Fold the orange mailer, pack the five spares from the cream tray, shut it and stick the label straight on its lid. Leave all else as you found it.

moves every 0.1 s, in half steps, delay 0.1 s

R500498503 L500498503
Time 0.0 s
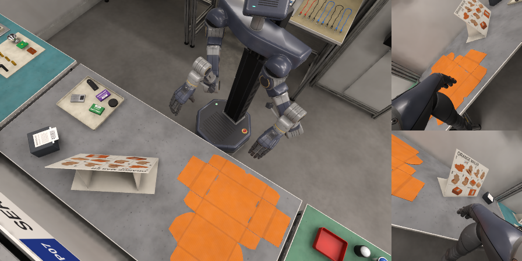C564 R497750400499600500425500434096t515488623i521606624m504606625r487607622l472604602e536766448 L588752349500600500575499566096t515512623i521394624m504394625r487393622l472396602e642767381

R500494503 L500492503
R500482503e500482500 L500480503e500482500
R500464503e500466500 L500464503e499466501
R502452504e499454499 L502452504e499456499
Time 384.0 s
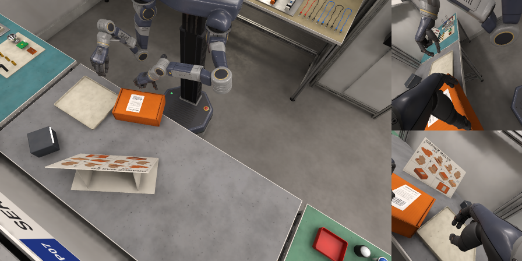C564 R385755454492596473474472408018t515530624i523563625m506563625r490540566l478539560e424778517 L443770447500600499597500476091t515506625i524401625m506401626r490460566l479461559e536702405

L502560510e486532498
L501558493
L501536482
L499512475
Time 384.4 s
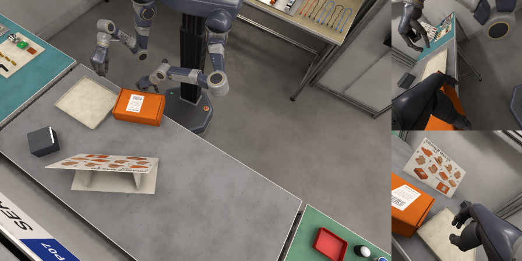C564 R385755454492596473474472408018t515530624i523563625m506563625r490540566l478539560e423778517 L443782446500600500597500476091t515506625i524401626m506401626r490460566l479461559e535708405

L500500470500502500500
L503498467500508500500
L506500459500512500500
L508502453500514500500t499496501i499502501m500502500
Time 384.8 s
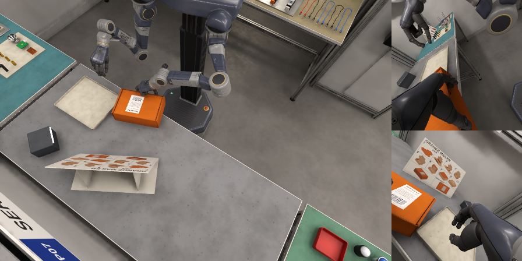C564 R385755454492596473474472408018t515530624i523563625m506563625r490540566l478539560e423778517 L443782439501600500596499471091t517506625i524401626m507401626r490460566l479461559e538709405

L509500449500518500500t499489502i499506501m500505500r500499498l500499498e523520502
L509498443500520500500t498483502i499509501m499509500r500500497l501500497e521526503
L511498442500520500500t499483502i500509501m499509500l501500497e516528504
L509500443500518500500t499490500i500504500m499505500r500500497l501500497
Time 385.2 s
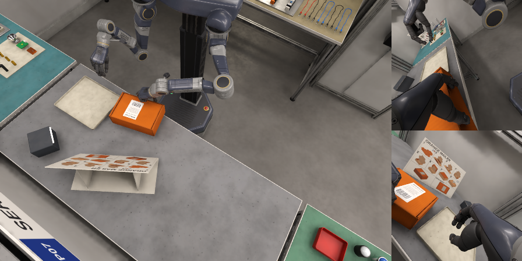C564 R385755454492596473474472408018t515530624i523563625m506563625r490540566l478539560e424778517 L445782426500600500590500457068t516491627i523409627m507408626r490460563l479461557e543714406

L507500452500516500500t499500499i500498500m500499500r500500497
L506498462499512501500t499507499i500495500m500496500l500500498
L505498474499508501500t499511499i500494500m500495500r500500497l500500498
L505498486499506499500t499510499i500496499m500496500r500499498l500499498
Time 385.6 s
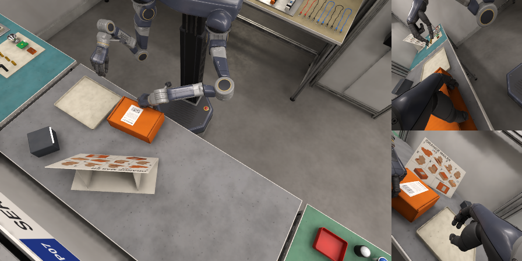C564 R385755454492596473474472408018t515530624i523563625m506563625r490540566l478539560e423778517 L446782418500600500586500449072t516493627i523406627m507406626r490460560l479461554e543718406

L507490504t499508499i500497499m500497500l500499499
L509476517500500500500t499506499m500497500r500498501l500499501
L508448515t499507498i500497499m500496499r500500507l500501507e508466497
L503424503m500497500e504454496
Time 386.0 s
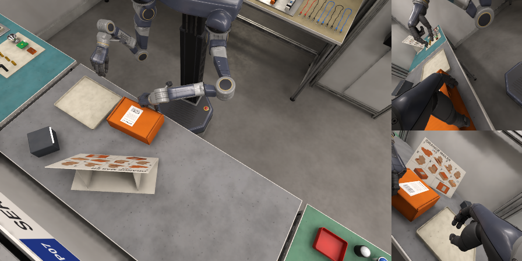C564 R385755454492596473474472408018t515530624i523563625m506563625r490540566l478539560e424778517 L447776419500600500585500448085t515502625i523403626m507402626r490459561l479460555e545714406

L488424472t500504499e483462495
L473440450
L479468461
L492490488
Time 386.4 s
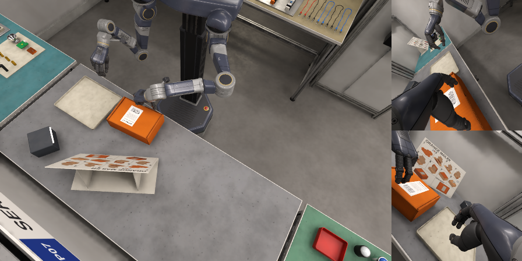C564 R385755454492596473474472408018t515530624i523563625m506563625r490540566l478539560e424778517 L444763411500600500585500448090t515506624i523401625m507400626r490460566l479461560e541709405

hold
L503498503
hold
hold
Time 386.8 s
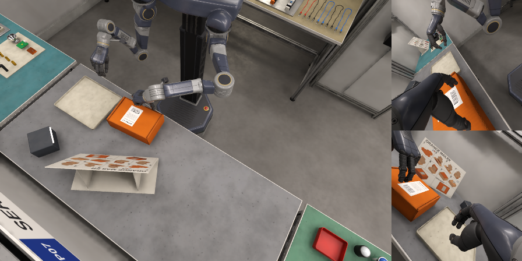C564 R386755454492596473474472408018t515530624i523563625m506563625r490540566l478539560e424778517 L444763411500600500585500448090t515506624i523401625m507400626r490460566l479461560e541709405

L500502500
hold
hold
hold
Rt500491500i500509500m500509500 L480504489496490502500t500491500i500509500m500508500
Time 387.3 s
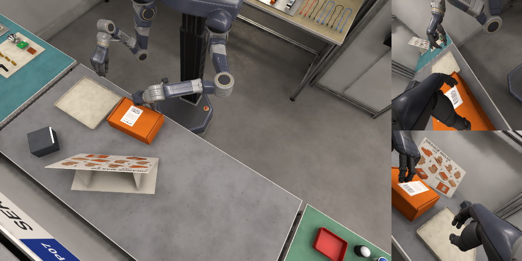C564 R385755454492596473474472408018t515530624i523563625m506563625r490540566l478539560e424778517 L443764411500600500585500448090t515506624i523401625m507400626r490460566l479461560e540709405

Rt500483500i500518500m500517500 L457510479493478504500t500487500i500513500m500511500
Rt500476500i500525500m500524500 L447510478492474506500t500488500i500512500m500511500e470494500
Rt500481500m500518500e499500499 L447508478492474506500t500489500i500512500m500512500e467488500
Ri500510500 L448508479492474506500t500488500i500512500m500512500e466488501
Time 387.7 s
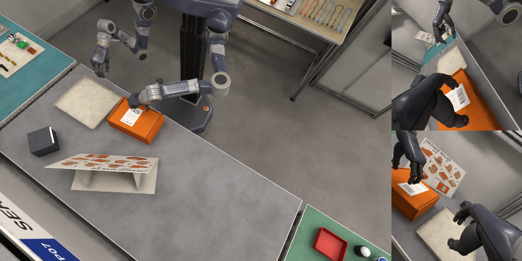C564 R385755454492596473474472408049t515515624i523579625m506579625r490540566l478539560e424778518 L435765407498600496591500460068t515494624i523413625m507410626r490460566l479461560e536708405

L451514479492476506500t500489500i500505500m500512500e460494501
L468532481496484504500t500497500i500505500m500506500e473512502
L488550486t500498500m500503500e482532502
L498546493499500501500t500498500m500502499
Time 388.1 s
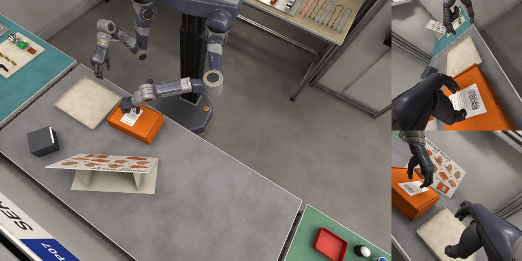C564 R385755454492596473474472408070t515504624i523589625m506589625r490540566l478539560e423778517 L425771401496600491597501476046t515484625i523423625m507424626r490460566l479461560e528709405

L501530499t501488498i500506499m499507498r500500498l500500498
L506522500t500496500i500501500m500502500r499500500l500500499
L503518500t501488498i500505499m500504499r500500498l500500498
L500506500t500500501i501497501m500496501r500500501l500500501
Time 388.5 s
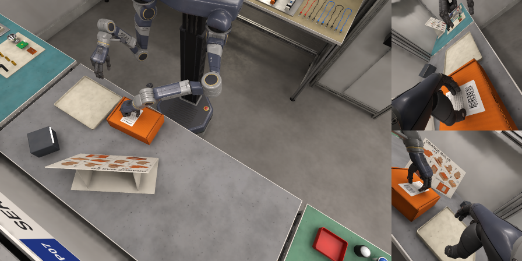C564 R386755455492596473474472408071t515504624i523589625m506589625r490540566l478539560e423778517 L425775401496599490597502476040t515482624i523427625m506428625r490460565l478461559e527711406

L500494503
L509494519i501496501
L520500535i500497500e521488498
L518512528i500499500
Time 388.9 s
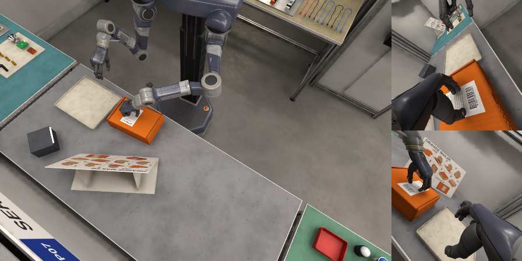C564 R385755454492596473474472408071t515504624i523589625m506589625r490540566l478539560e423778517 L425774403496599490597502475043t515482625i524424626m506425625r490460566l478461560e530709405

L508520512i500501500
L504522504t502500500i500501500
L503518503t504500500i500501500
L504506501
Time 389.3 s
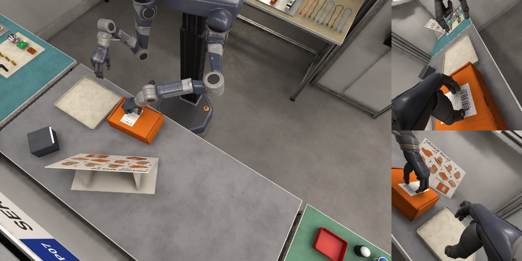C564 R386755455492596473474472408071t515504624i523589625m506589625r490540566l478539560e424778518 L427775405495599490597502476043t512482624i524424626m506425625r490460566l478461560e530709405

L504494504t505499500i500501500
L511496518t505499500
L515502531t502500500e507488498
L514512524t499500500
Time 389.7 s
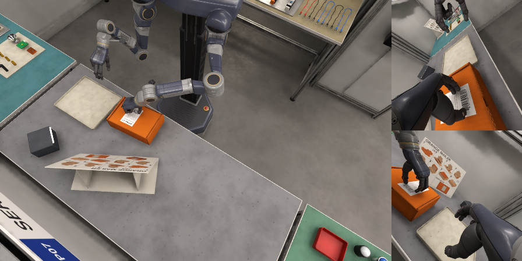C564 R385755454492596473474472408071t515504624i523589625m506589625r490540566l478539560e423778517 L428775408496599490597502475042t517481624i524425625m506425625r490460566l478461560e532708405

L507520510
L503522503
L504516501
L506490503t503501501i501499500
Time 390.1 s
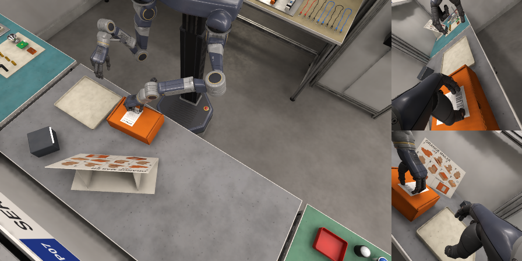C564 R386755455492596473474472408071t515504624i523589625m506589625r490540566l478539560e423779517 L429775410495599490597502476041t513481624i523425625m506425625r490460566l478461560e532707405

L513462501501500499500
L544444494501492501500e547466500
L580446490503486503500t499500500e584460504
L599452485504484504500t499500500e601468512
